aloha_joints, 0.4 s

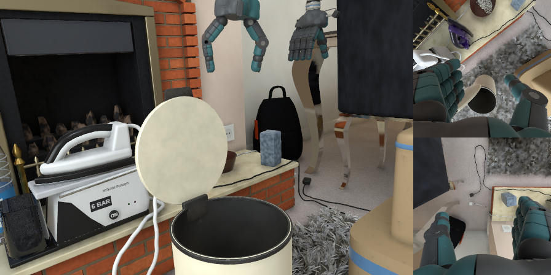R joints 51 11 40 13 -88 -85, 663 -243 467, 0 0 -100, 0 100 0, 156, tips 0 -96 181, 43 93 184, 14 93 184, -14 93 184, -43 93 184. L joints 11 24 95 24 -89 59, 512 359 454, 23 -1 -97, -58 -81 -13, 102, tips 0 69 181, 43 -60 184, 14 -60 184, -14 -60 184, -43 -60 184. Torso joints 455. Camera -122 925 443, 79 -57 -23, -60 -80 -7
[0.191, 0.418, 1.662, 0.422, -1.559, 1.033, 0.65, 0.000, 0.069, 0.181, 0.043, -0.060, 0.184, 0.014, -0.060, 0.184, -0.014, -0.060, 0.184, -0.043, -0.060, 0.184, 0.890, 0.194, 0.701, 0.227, -1.529, -1.486, 1.00, 0.000, -0.096, 0.181, 0.043, 0.093, 0.184, 0.014, 0.093, 0.184, -0.014, 0.093, 0.184, -0.043, 0.093, 0.184, 0.455]

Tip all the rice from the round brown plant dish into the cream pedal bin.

[0.383, 0.234, 1.406, 0.231, -1.373, 0.628, 0.45, 0.000, 0.053, 0.181, 0.043, -0.041, 0.184, 0.014, -0.041, 0.184, -0.014, -0.041, 0.184, -0.043, -0.041, 0.184, 0.891, 0.193, 0.700, 0.227, -1.529, -1.486, 1.00, 0.000, -0.096, 0.181, 0.043, 0.093, 0.184, 0.014, 0.093, 0.184, -0.014, 0.093, 0.184, -0.043, 0.093, 0.184, 0.455]
